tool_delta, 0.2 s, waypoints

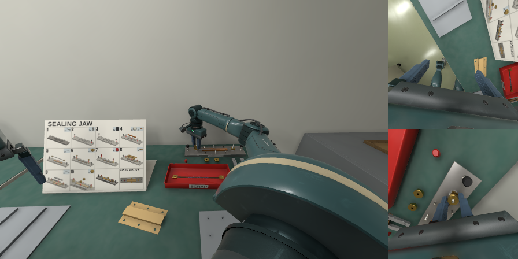R 12 433 621, 2 100 0, -73 1 69, 26. L -378 226 156, 0 100 0, 63 0 78, 110. Base. Head -51 28. Camera 1314, 0 47 88, 100 0 0

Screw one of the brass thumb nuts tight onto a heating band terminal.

R500500500500501548491 L500500500 B500500500
